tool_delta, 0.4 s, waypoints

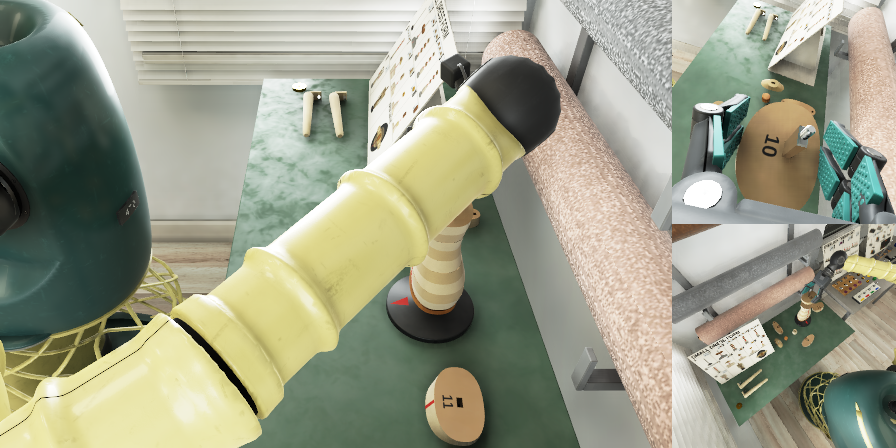R 147 404 595, -1 70 72, 100 0 1, 78. Base. Camera 698, 0 66 75, 100 -1 0

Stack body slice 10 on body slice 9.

R475500524500500500487 B500500500
